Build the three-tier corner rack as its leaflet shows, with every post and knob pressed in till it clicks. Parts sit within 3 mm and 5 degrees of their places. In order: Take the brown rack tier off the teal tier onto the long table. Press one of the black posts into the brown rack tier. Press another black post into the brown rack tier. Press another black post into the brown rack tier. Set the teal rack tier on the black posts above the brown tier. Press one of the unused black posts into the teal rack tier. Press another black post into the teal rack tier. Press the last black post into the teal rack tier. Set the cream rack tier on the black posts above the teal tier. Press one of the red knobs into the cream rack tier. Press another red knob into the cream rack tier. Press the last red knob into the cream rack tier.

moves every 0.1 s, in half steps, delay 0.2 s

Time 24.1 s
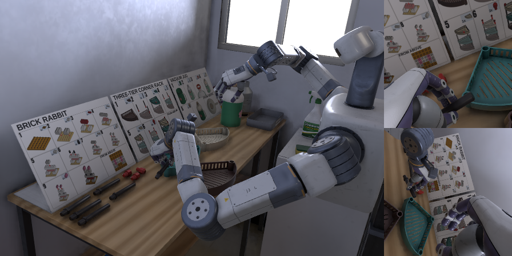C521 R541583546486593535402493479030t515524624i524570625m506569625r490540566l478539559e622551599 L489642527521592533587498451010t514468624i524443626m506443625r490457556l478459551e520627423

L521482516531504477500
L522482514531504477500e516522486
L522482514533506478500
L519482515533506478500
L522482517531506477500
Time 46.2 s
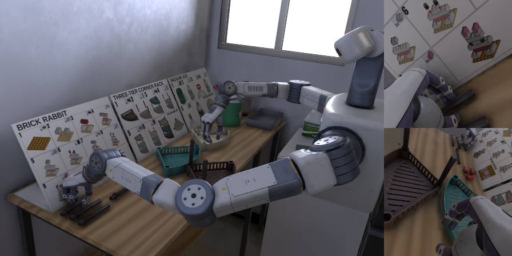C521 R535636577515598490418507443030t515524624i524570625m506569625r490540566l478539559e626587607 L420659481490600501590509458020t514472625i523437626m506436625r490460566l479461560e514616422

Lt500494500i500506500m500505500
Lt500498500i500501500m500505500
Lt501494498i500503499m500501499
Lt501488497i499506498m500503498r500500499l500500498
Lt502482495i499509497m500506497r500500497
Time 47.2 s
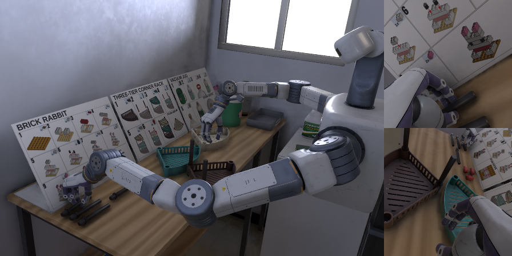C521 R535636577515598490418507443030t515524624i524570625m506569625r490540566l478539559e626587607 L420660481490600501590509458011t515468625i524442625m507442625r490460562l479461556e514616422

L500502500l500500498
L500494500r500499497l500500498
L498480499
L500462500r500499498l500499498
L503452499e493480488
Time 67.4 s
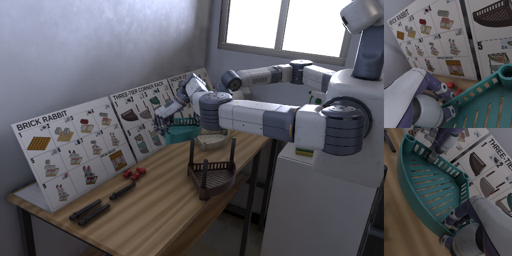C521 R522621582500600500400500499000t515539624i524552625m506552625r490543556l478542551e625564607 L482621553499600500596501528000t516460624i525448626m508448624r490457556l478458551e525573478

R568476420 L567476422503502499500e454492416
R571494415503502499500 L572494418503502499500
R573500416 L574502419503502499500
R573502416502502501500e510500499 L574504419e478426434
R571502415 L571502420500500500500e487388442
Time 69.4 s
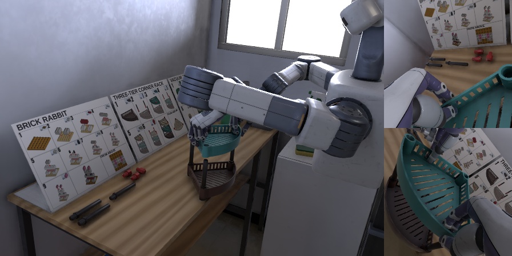C521 R556616544498600503400498499000t515539624i524552625m507552625r490543556l478542551e633561608 L516616515497600504596502527000t516460624i524448626m508448624r490457556l478458551e511549445

R500514500 L500514500
R500514500 L499514502
R500512500i497488494m497481487 L500512500
hold
hold
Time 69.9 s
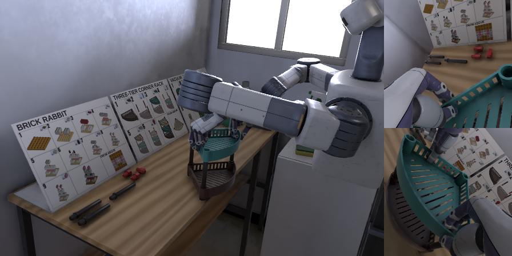C521 R556620544498600503400498498000t515539624i524552625m507552625r490543556l478542551e633563609 L516620515497600504596502528000t516460624i524448626m508448624r490457556l478458551e511552446

hold
R501506498 L500506500
R500512500502500501500 L500512500
R500516500 L500516500
R500512500 L500514500503500499500
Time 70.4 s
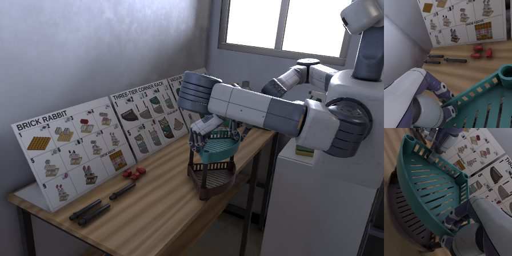C521 R556622544498600503400498498000t515539624i525552624m507552625r490543556l478542551e633564609 L517622515497600504596502528000t516460624i524448626m508448624r490457556l478458551e511553446

R500508500 L501508498
hold
R500502500
hold
Rt502525489i497491497m498486492 Lt505473487i496516493m497512494
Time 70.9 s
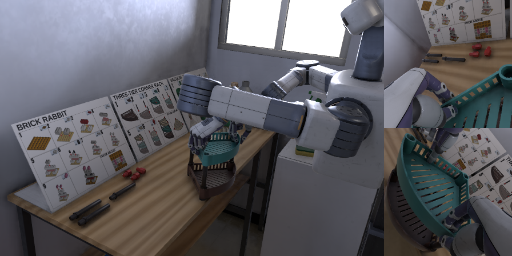C521 R556624544497600504400497498000t515539624i525552624m507552624r490543556l478542551e633566608 L517624515497600505596501528000t516460624i524448626m508448624r490457556l478458551e510554446

Rt501509497i499497499m499495497 Lt502490497i499505498m499504499
R500500500t500499500i500501500m500501500 L500500500t500501500i499499500m500499500
R500496500t500497500i501503500m500503500 L500496500t499503500i499497500m500497500
R498490499t500496500i501505500m500505500 L500488500t500505499i500495500m500495499
R500472500t500486500i500516500m500515500r500498503l500498504 L500470500t499514499i500484499m501485499r500502503l500502504e504476500
R501456498i500514500m500514500r500499503l500499503 L497452501499502502500t499511500i499486499m499488501l500501503
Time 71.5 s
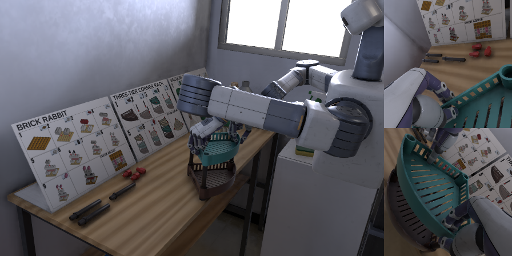C521 R556623544497600504400497498003t515536624i525554625m507554625r490543556l478542551e633565608 L517623515497600505596501528002t517462625i524446626m509445625r490457556l478458551e511554446

R503440499503500499500t500493500i499510500r500498506l501498506 L481448497499508502500i499492499r500502506l501502506
R504428498504498500500r500499504l501500503 L458454492497516501500m497499501r500500504l501501504
R504412493509492501500l500500503e500446496 L427472488497526501500r500500503l500500503
R508402491514488500500r500500502l500500502e498432492 L404492486497534501500m499500500r500500502l500500502
R512394489519486500500r500500502 L394508484497538501500r500500502
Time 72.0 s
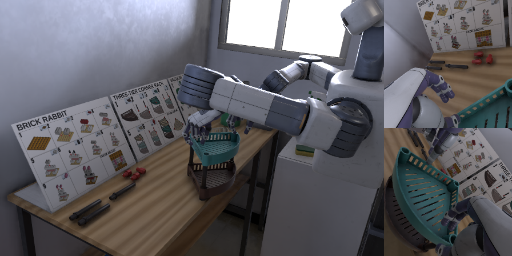C521 R557611544497600505400497498030t515524624i524569625m507569625r490541562l478540556e633559608 L512613514497600504597502522027t515474624i523432625m508432625r490459562l479461557e511547441

R512394489519484500500r500500502 L394518484496540502500r500500502
R514394490518484502500r500500502l501500501 L398534484496538502500r500500502l501500501e495522445
R513394491518486502500 L402548487498538503500e497526457
R513398491518486502500l500499501 L408566488498534503500r500501501
R511404490516486501500l500499501 L413578487498532503500
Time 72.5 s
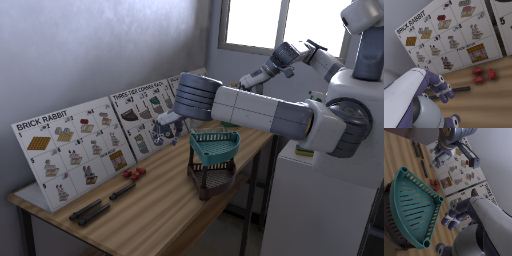C521 R559586542494598518401497486030t515524624i524569625m507569625r490541564l478540558e633542606 L489614511497600501600503492028t515475624i523432625m507432625r490459565l478461559e509550425

R507424493513490499500 L418584487499530502500
R505448496510494499500 L421584490499530502500e497546498
R503474499 L427584488499528502500e496542509
L437580490499524502500
L460568496499514502500
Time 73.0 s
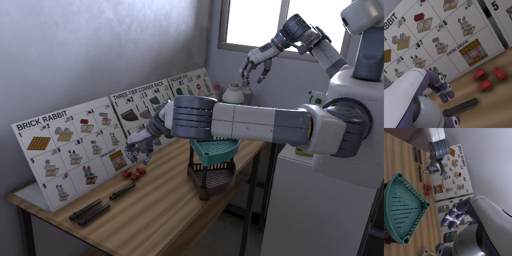C521 R562561541490594532403499474030t515524624i524569625m507569625r490541566l479539560e633531601 L464634507496600499592503461028t515475624i523432625m507432625r490460566l479461559e508560420

L484554499499506502500
L499532502
L502510501502500501500
hold
hold
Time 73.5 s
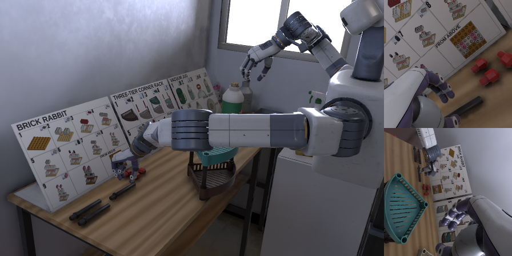C521 R562560541490594532403499474030t515524624i524569625m507569625r490541566l479539560e633531601 L454649506495600498587503450028t515475624i523432625m507432625r490460566l479461559e508569423

R500500500 L500520500
L498538499
L498544499
L500540500e501516513
L500530500
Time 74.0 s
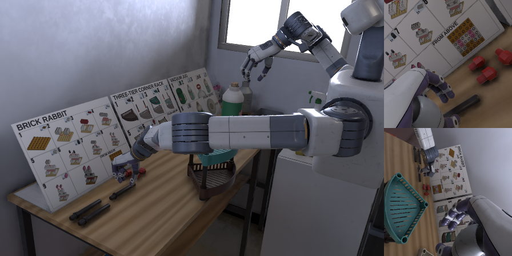C521 R562560541490594532403499474030t515524624i524569625m507569625r490541566l479539560e633531601 L454653506495600499587504450028t515475624i523432625m507432625r490460566l479461559e508571424

L500522500
L500512500
hold
hold
hold
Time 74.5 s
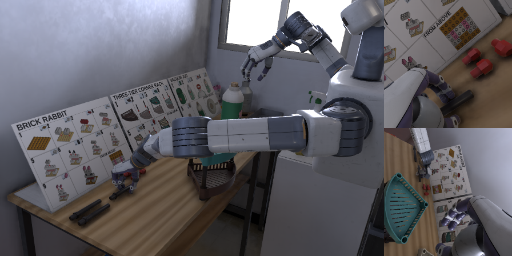C521 R562560541490594532403499474030t515524624i524569625m507569625r490541566l479539560e633530601 L454660506495600499587504450028t515475624i523432625m507432625r490460566l479461559e508574426

Lt500495500i500503500m500505500
hold
Li500503500m500505500
Lt500494500i500503500m500505500
Li500503500m500505500
Lt500494499i500503500m500505500
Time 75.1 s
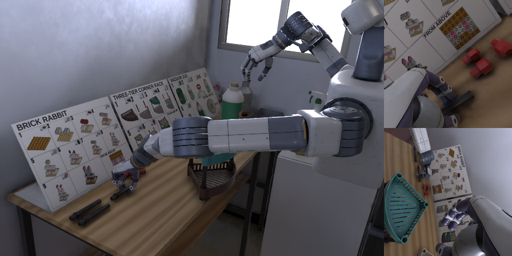C521 R562560541490594532403499474030t515524624i524569625m507569625r490541566l479539560e633531601 L454660506495600499587504450021t515472625i523435625m507438625r490460566l479461559e508574426

Lt501493499i500504500m500505500
Lt501498500m499500500
Li500504500m500500499
Li500504500
Li500504500
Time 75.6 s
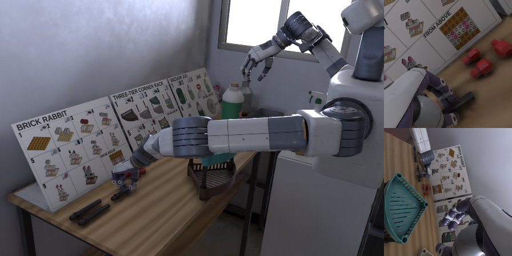C521 R562560541490594532403499474030t515524624i524569625m507569625r490541566l479539560e633531601 L454660506495600499587504450014t514470625i523440625m506441626r490460566l479461559e508574426

Lt501491498i500501499m500503499
Lt501485496i499503498m499506498r500500497l500500498
L500502500t502480494i499505498m499507497
L498496499t502482494i499506498m499507497r500500497l501500497
L497482501i499507498m500508497r500500497
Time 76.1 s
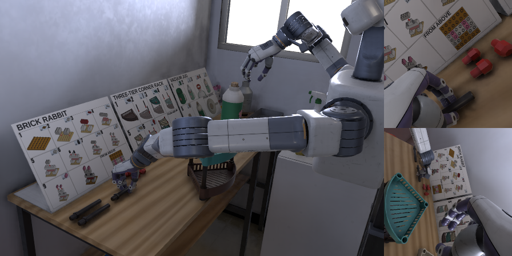C521 R562560541490594532403499474030t515524624i524569625m507569625r490541566l479539560e633531601 L454660506495600499587504450012t515468625i523441625m506442625r490460564l479461558e508574426

L500462500i499508497r500500497l501499498
L502452501m499509496r500500497l500500498
L503452499
L502466501r500499497l500500498
L500486500498500499500
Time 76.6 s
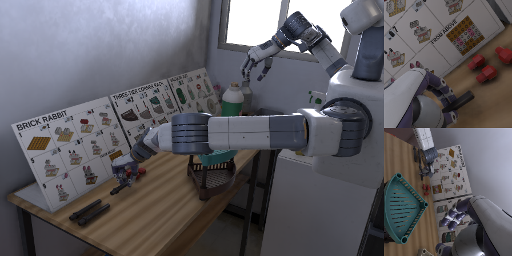C521 R562560541490594532403499474030t515524624i524569625m507569625r490541566l479539560e633531601 L454652506495600499587504450011t515467624i524442625m506442625r490460560l479460555e508571424

hold
Lr500499498l500499498
L500500500
L505494503504502498500t502477492i498511496m500512494r499499499l500499499
L512484508509504494500t502475491i497512496m500513494r499498499l500499499
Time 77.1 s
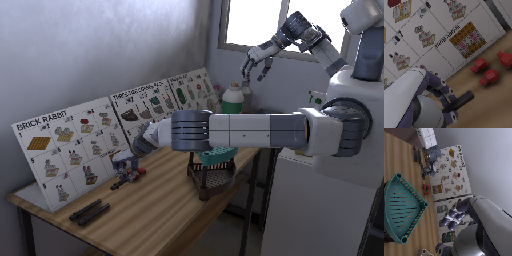C521 R562560541490594532403499474030t515524624i524569625m507569625r490541566l479539560e633531601 L454649506495600499587503450011t515467624i524442625m506442625r490459557l479460552e508569423

L522472514515504488500t502474490e501486479
L533462519520506480500t503474490e501484477
L540454523525508476500i498512495e502484471
L540452526528508475500m498513493
L542454527528510475500
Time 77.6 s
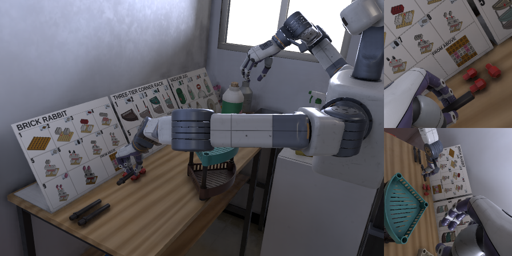C521 R562560541490594532403499474030t515524624i524569625m507569625r490541566l479539560e633530601 L460643510507599511585500447010t515467624i523442625m507442625r490457556l478458551e508567420

L541454524529510473500
L543452525529508473500
L542454527529508473500
L542456527529510473500
L543454530529510473500
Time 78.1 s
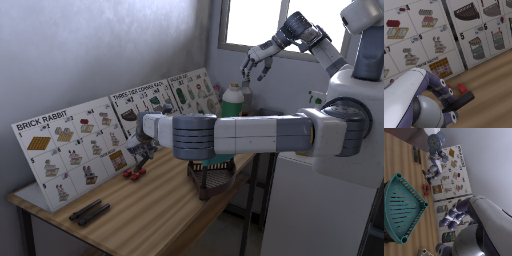C521 R562560541490594532403499474030t515524624i524569625m507569625r490541566l479539560e633530601 L473630518530589534580496440010t515467625i523442625m506443625r490457556l478458551e509567412

L543454530529508473500
L542456527529508473500
L543456525529508473500
L542456527529510473500
L544456528529510473500e505536503
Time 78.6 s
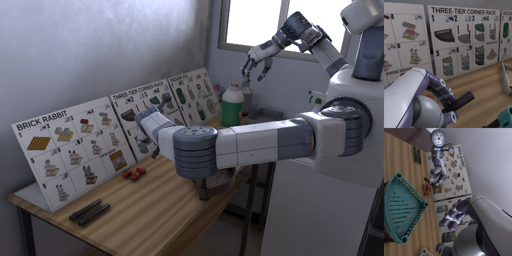C521 R562560541490594532403499474030t515524624i524569625m507569625r490541566l479539560e633530601 L485617526552568552574495433010t515468625i523442625m506443625r490457556l478458551e510574409

L544458531529508473500e505534508
L544458531529508473500
L543458530529508473500
L545458529529510473500
L547456530529510473500
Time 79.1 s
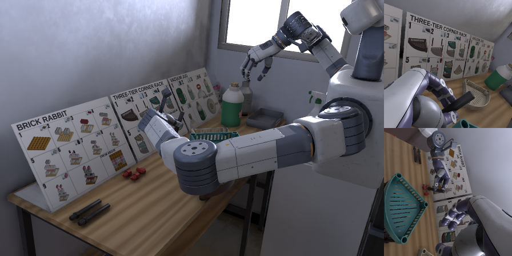C521 R562560541490594532403499474030t515524624i524569625m507569625r490541566l479539560e633530601 L497604534570538561567497426010t515468625i523442625m506443625r490457556l478458551e512584410

L545460529527508477500e516558527
L540464526525506480500e520562527
L530480520518506483500e521556526
L518502512512504489500e520546520
L508520505507502493500
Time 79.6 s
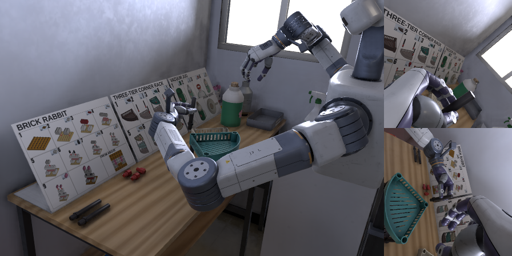C521 R562560541490594532403499474030t515524624i524569625m507569625r490541566l479539560e633530601 L508593541579508561561502421010t515468625i523442625m506443625r490457556l478458551e515598416

L503528502
L502524501
hold
hold
L500500500
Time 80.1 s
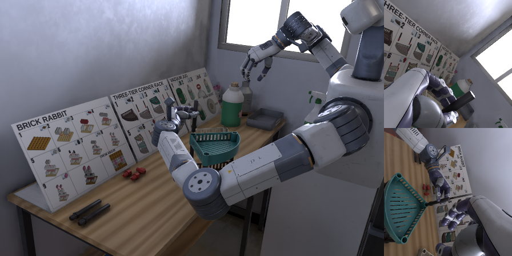C521 R562560541490594532403499474030t515524624i524569625m507569625r490541566l479539560e633530601 L510597542580502560560502420010t515468625i523442625m506443625r490457556l478458551e519607419

Lt502474490i499511496
L498504499
L498512496504500498500
L497516493
L500518496
L501512498
